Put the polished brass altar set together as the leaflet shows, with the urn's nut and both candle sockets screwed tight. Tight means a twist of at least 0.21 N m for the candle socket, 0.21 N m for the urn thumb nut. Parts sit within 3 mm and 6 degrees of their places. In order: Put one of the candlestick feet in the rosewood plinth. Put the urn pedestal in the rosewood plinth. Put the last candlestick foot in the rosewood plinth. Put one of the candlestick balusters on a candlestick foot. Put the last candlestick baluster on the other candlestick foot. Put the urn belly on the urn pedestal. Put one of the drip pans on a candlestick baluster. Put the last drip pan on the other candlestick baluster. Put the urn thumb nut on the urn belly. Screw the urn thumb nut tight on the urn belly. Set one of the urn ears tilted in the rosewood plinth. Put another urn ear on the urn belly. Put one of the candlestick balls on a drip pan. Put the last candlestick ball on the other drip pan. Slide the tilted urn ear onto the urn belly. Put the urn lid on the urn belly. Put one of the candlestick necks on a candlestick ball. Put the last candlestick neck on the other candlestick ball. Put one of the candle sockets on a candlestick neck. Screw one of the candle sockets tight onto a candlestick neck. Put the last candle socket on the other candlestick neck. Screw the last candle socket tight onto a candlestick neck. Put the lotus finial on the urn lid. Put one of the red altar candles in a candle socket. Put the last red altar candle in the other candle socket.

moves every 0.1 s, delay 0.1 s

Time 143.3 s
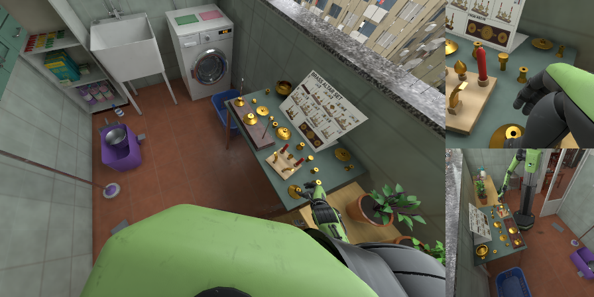C561 R600689294476590537584500554041t515518624i523575625m506575625r490540566e581615196

hold
R500502500
R500508501
R500515501
R500519501
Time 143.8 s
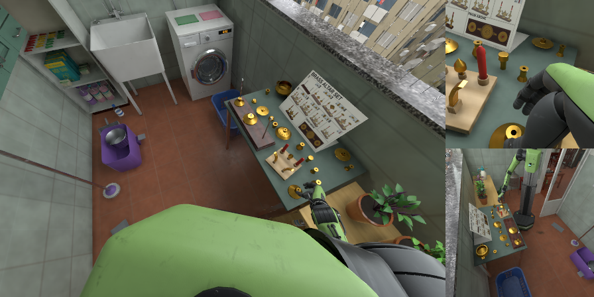C561 R600690294476590537584500554041t515518624i523575625m506575625r490540566e580616197

R500521500
R500518501
R500514500
R500508500
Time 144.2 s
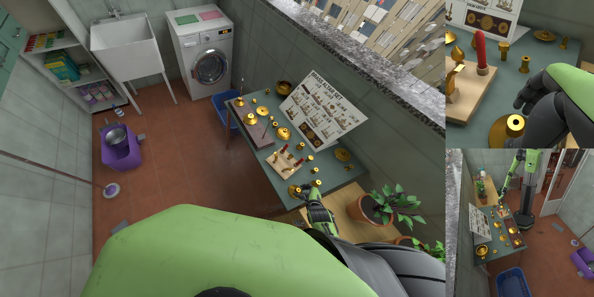C561 R600698295476590537584500554041t515518624i523575625m506575625r490540566e576620200

R500503500500500500500
hold
Rt500505500i500497500m500496500
Rt500506500i500496500m500495500
